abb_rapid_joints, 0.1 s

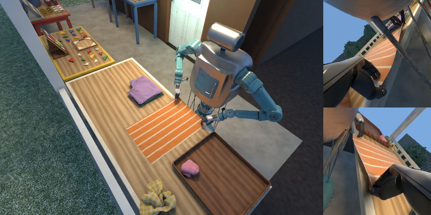R joints -24 50 -24 139 22 -48 5, 238 -178 840, 3 2 -100, 71 70 4, 0, tips 16 39 125, 21 47 125, 5 45 123. L joints -29 56 -40 129 -44 -26 67, 216 169 808, 25 -16 -95, -79 54 -30, 36, tips 15 -22 124, 21 -72 125, 4 -72 125. Torso joints 361. Base. Camera 1022 558 1970, -41 -49 -77, -80 60 4
T_ROB_R: MoveAbsJ [-24.0,50.3,-23.5,138.6,22.1,-48.0,4.7], vmax, fine, tool0;
T_ROB_R: g_MoveTo 0.0;
T_ROB_R: Set_thumb [16.0,38.6,124.7];
T_ROB_R: Set_index [20.5,47.0,124.5];
T_ROB_R: Set_middle [4.9,45.1,123.2];
T_ROB_L: MoveAbsJ [-29.0,56.1,-39.9,129.0,-43.6,-26.2,66.8], vmax, fine, tool0;
T_ROB_L: g_MoveTo 35.6;
T_ROB_L: Set_thumb [14.8,-21.7,123.8];
T_ROB_L: Set_index [20.8,-72.4,125.2];
T_ROB_L: Set_middle [4.2,-72.3,125.1];
Set_torso [361.0];
Set_base [0.0,0.0,0.0];

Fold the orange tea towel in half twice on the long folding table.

T_ROB_R: Set_thumb [18.1,66.2,112.1];
T_ROB_R: Set_index [18.6,31.1,116.3];
T_ROB_R: Set_middle [4.8,40.4,120.3];
T_ROB_L: MoveAbsJ [-29.1,56.3,-39.7,129.0,-43.5,-26.1,67.0], vmax, fine, tool0;
T_ROB_L: g_MoveTo 27.8;
T_ROB_L: Set_thumb [14.8,-25.7,123.8];
T_ROB_L: Set_index [20.8,-68.4,125.2];
T_ROB_L: Set_middle [4.2,-67.3,125.1];
Set_base [-0.1,0.0,0.0];
